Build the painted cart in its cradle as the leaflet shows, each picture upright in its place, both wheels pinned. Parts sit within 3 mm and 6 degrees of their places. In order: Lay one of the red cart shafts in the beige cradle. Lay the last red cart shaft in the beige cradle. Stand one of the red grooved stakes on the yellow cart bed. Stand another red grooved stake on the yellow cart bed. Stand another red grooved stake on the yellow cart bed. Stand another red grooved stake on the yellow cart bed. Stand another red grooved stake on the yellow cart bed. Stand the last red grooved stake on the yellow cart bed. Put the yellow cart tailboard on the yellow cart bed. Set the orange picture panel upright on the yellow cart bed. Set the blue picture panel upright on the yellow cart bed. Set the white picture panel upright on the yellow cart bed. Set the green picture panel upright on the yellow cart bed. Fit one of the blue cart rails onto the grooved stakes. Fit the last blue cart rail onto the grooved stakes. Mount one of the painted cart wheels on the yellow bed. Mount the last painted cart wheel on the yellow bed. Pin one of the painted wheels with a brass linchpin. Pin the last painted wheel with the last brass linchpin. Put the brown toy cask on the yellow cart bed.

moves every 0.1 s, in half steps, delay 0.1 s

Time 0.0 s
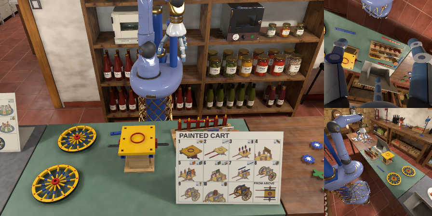C537 R514629533498600500599501487142t500418647i571541647m429541647e475573605

hold
R500494500
R500480500e500482500
R500464500e500464500
R500452500e500454500
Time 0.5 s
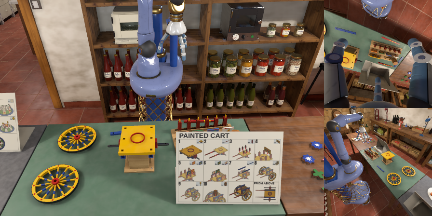C537 R514623533498600500599501487142t500418647i571541647m429541647e475569605

R500448500e500456500
R500452500e500458500
R500460500e500458500
R500470500e500458500
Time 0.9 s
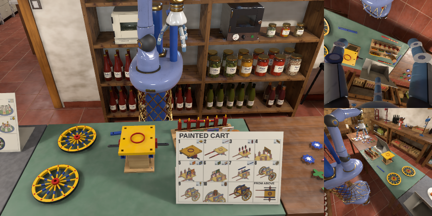C537 R514615533498600500599501487142t500418647i571541647m429541647e476560605

R500484500e500472500
hold
hold
hold
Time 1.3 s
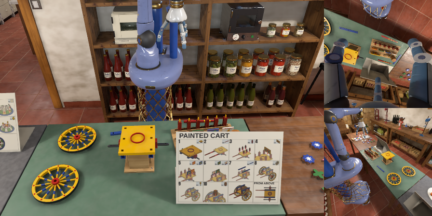C537 R514613533498600500599502487142t500418647i571541647m429541647e475557605

hold
hold
B504500502
B511499504
B519499507
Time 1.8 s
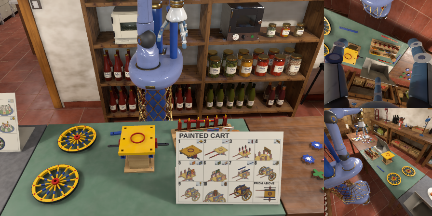C537 R514613531498600500599502488142t500418647i571541647m429541647e475557603

B526498510
B532498512
B537497514
B541497516
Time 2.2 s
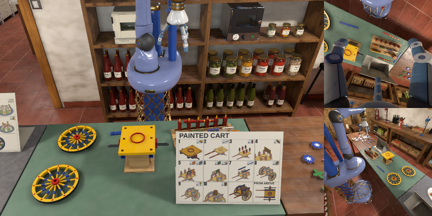C537 R515613520498600500600502491142t500418647i571541647m429541647e474557590

B544497518
B546498518
B546498518
B545497517
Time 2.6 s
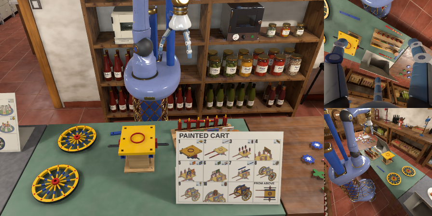C537 R517613501498600500600502497142t500418647i571541647m429541647e472557571

R498500501 B542497516
B537498514
B532498512
B526498510
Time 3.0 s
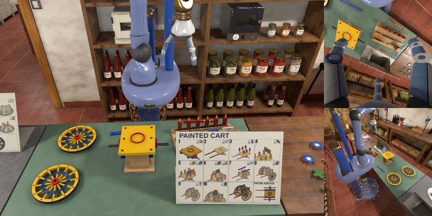C537 R519613489498600500600502500142t500418647i571541647m429541647e472557555

B518499507
B510499504
hold
hold
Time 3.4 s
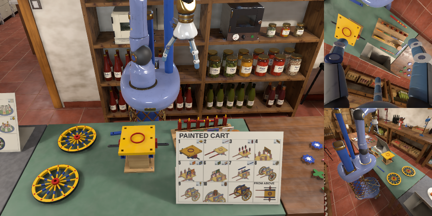C537 R520613485498600500600502502142t500418647i571541647m429541647e471557550

hold
hold
hold
hold
hold
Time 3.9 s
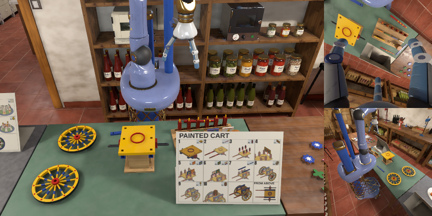C537 R520613485499600499600502502142t500418647i571541647m429541647e471557550

R501500497500504500500
R503502493500512500500
R507504489500522500500
R508506483500530500500
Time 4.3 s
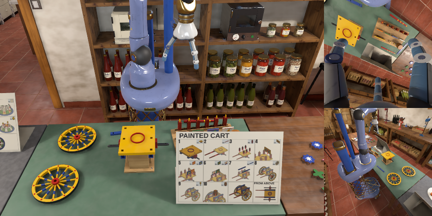C537 R521613483498600500600502493142t500418647i571541647m429541647e472557549

R509508478498540501500
R512510474498550501500
R514512470498556501500
R515516464498564501500
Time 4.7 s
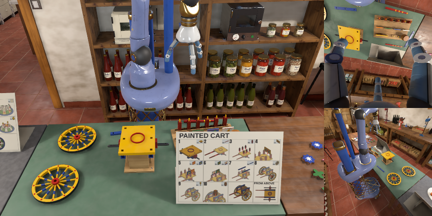C537 R523615478497600500591503459142t500418647i571541647m429541647e476557545

R517518459497572499500
R516522454497578499500
R515526453497584499500
R516528450497588499500e524512459
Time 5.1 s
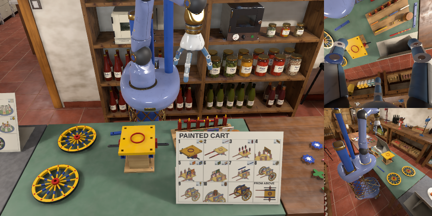C537 R526620468497600500555502416142t500418647i571541647m429541647e483559537

R515530448496592498500e523514457
R513534445496596498500e523518457
R514536447496598498500e525520456
R513538445496598498500e523522455
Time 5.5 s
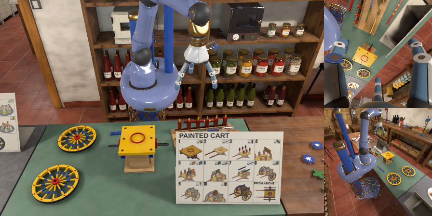C537 R529627457497600501488500401142t500418647i571541647m429541647e488563527

R508540445496600498500e521522454
R506542446499598498500e519524455
R506542449499596498500e517526456
R504544450496594498500e514526458
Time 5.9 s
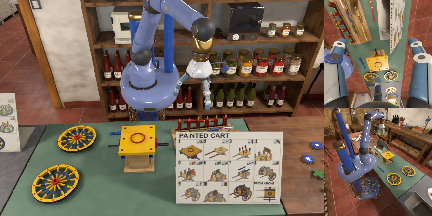C537 R530636445499600501425500434142t500418647i571541647m429541647e492569517

R501544452496590498500e511526460
R500542455496584498500e510526463
R499540458499580498500e508526464
R498536463499574498500e506524468
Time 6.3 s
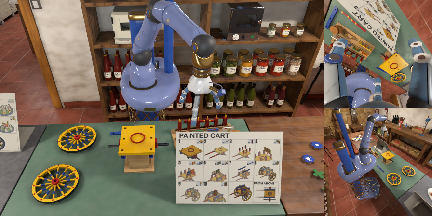C537 R530645436500600501400500492142t500418647i571541647m429541647e494575508

R498534466499566498500e504522472
R496532472499558498500e504520476
R497528476499550498500e502518480
R497522481499542498500e501514483
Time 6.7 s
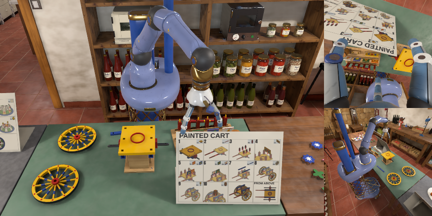C537 R529652430501600500407501536142t500418647i571541647m429541647e495580502

R498516485500532500500e501512487
R498512489500522500500e501508490
R499508494500512500500
hold
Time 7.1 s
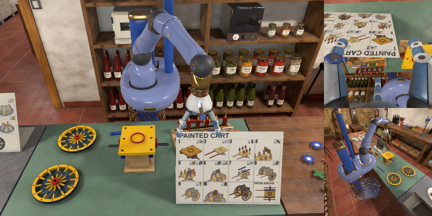C537 R529655427501600500415501552142t500418647i571541647m429541647e495582500

R500500500
hold
hold
R496504524500490500500t500502500i498499500m502499500
R493510549500480500500t500508500i493496500m507496500
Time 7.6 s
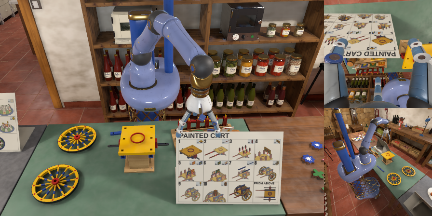C537 R528656430501600500412501548142t500419647i570540647m430540647e495581501

R494514570500470500500t500512500i490494500m510494500
R495518579500464500500t500511500i490495500m509495500
R496520583500462500500t500508500i491495500m509495500
R495520586500462500500t500506500i491495500m509495500
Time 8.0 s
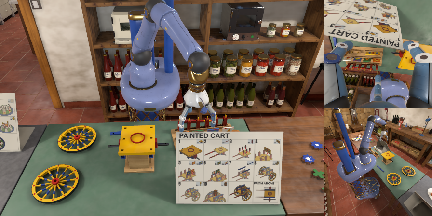C537 R528660445502600500404502527120t500432647i559534647m441534647e491571512

R494520581500462500500t500505500i491494500m509495500
R496520576503460501500t500505500i491495500m509495500
R496522573503460501500t500507500i491495500m509495500
R497526575501462502500t500508500i490495500m509495500
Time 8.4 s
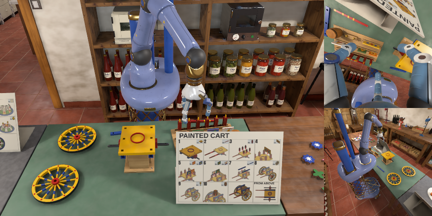C537 R527665463502600500400502495096t500440647i547527647m453527647e487565522

R500526575500462500500t500508500i490494500m510494500
R505526575502462499500t500508500i490494500m510494500
R504528571503462501500t500508500i490494500m510494500
R502532567501460502500t500508500i489494500m510494500
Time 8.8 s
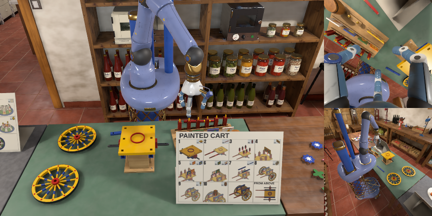C537 R528670477501600501405501470075t500449647i537521647m463522647e485562529

R503534569500460500500t500509500i489494500m511494500
R507536571502462499500t500512500i489493500m511494500
R509536567502462499500t500512500i495497500m510494500
R511538562502462499500t500513499i495497499m505497499
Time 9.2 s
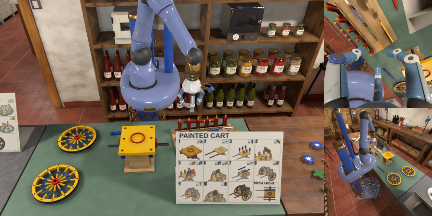C537 R530678492501600501417501444048t500461647i525514647m475515647e485561532

R514540560500460500500t500513499i497498499m504498499
R517542558500460500500t500504499i493496498m506496498
R522544554502462499500t500510496i483490493m516490493
R525544551502462499500t500503500i499500500m500500501
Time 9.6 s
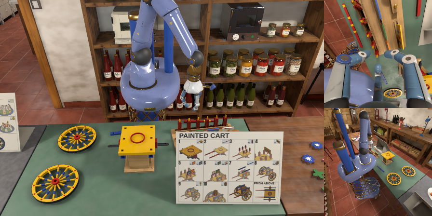C537 R534687504501600501437501423030t500472646i518510645m483510645e490562531

R525548548500460500500t500507499i495497498m505497498
R527550547500462500500t500513496i489494494m511494494
R530552545500462500500t500499501i506503502m494503501
R529554543502462499500m491505503
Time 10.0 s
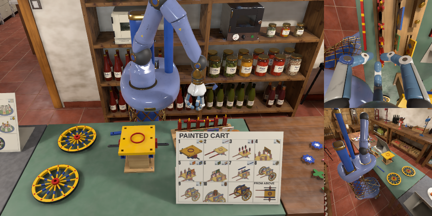C537 R541700515499600501465501406016t500481644i512507643m488507643e499567527

R529554543502460499500
R529556543500460500500
R528556541499462498500e558538494
R528556537501466497500e556540498
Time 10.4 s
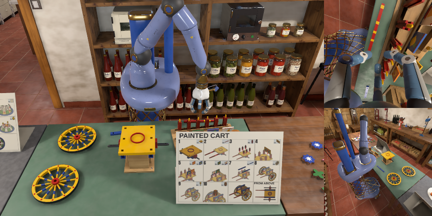C537 R547710522499600501490501401033t500475646i521512646m479512646e512575525

R519554523501476497500e553540502
R512554511500488500500
R505534504500496500500
hold
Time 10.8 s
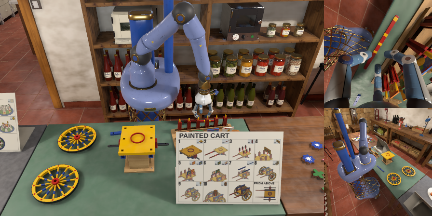C537 R551721526499600502502502400034t500475646i522512646m479512646e522582525

hold
hold
R501520502
R499538503
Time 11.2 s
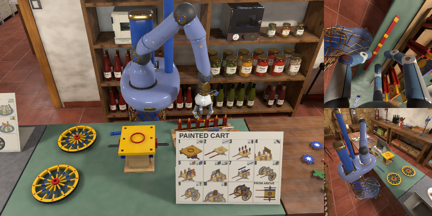C537 R550724526499600502502502400034t500475646i522512646m479512646e523583525

R499540503
R501530502499500498500
R500522500
R500518500
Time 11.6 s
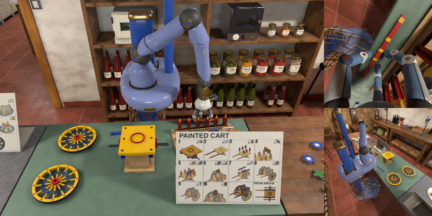C537 R550730526500600501502501400034t500475646i522512646m478512646e529588526

hold
hold
hold
hold
Rt500502500i498499500m501500500
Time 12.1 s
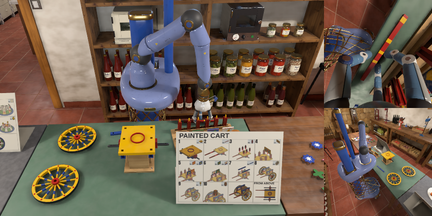C537 R551731526500600501502501400033t500475646i521512646m479512646e530589527

Rt500504500i496498500m503498500
hold
Rt500504500i496498500m503498500
Rt500504500i496498500m504498500
Rt500504500
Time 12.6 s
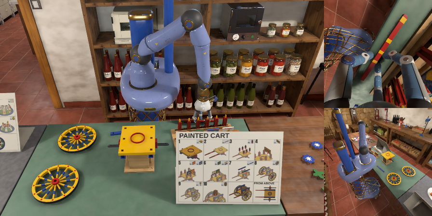C537 R551731526500600501502501400023t500481646i516510646m483510646e530589527

Rt500504500i496498500m504498500
Rt500504500i496498500m504498500
Rt500502500i496498500
Rt500499500i500499500m504498500
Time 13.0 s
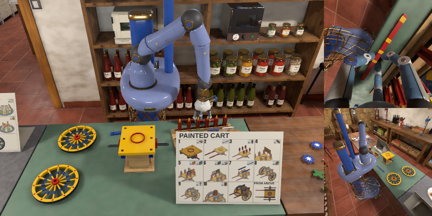C537 R551731526500600501502501400017t500484647i513508647m486509647e530589527

Ri501500500m504497500
R499502498m504497500
Rm504497500
R499504498m505497500
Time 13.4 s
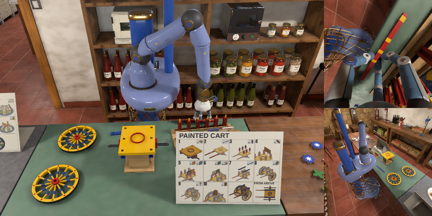C537 R550731526500600501502501400016t500482647i514508647m489507647e530590527

R500506500i499499499m501499499
R501508502t500512495i487492493m512492492
R503510501t500521489i475485483m523486482
Rt500527484i470482476m529481474
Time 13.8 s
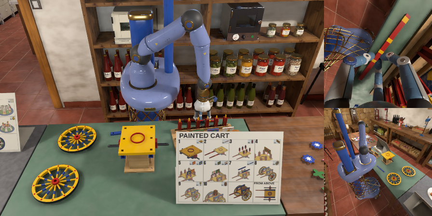C537 R550731526500600502502502400006t500484646i507506644m495506644e530590527

R502506496t500526484i477484481m524481477
R501494497t500525485i476484479m525482476
R501482497
R499468498
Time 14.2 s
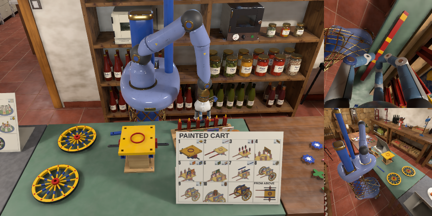C537 R550730526500600502502502400005t500484645i506506643m496506644e529589526

R498462501
R500474500
R500490500
hold
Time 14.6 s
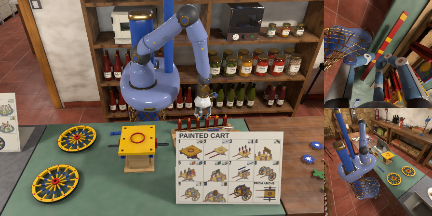C537 R550725526500600501502501400005t500484645i506506643m496506644e525585526

hold
R497472499500502500500
R491442494500504500500
R472428478500512500500
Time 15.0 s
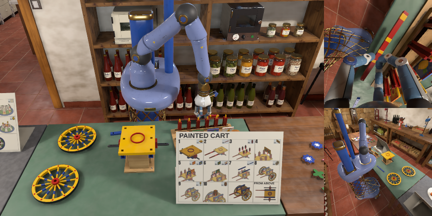C537 R550718525500600501500501400005t500484645i506506643m496506644e520580526

R453428463501518502500
R437430452501526502500
R428434446502530499500
R427438444502530499500
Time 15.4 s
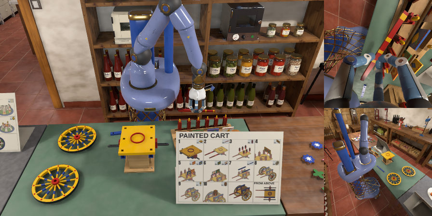C537 R535702515501600502480502402005t500484645i506505643m496506644e501568525

R430442445501530502500
R429444440501530502500
R429446436501530502500
R430450433501532502500
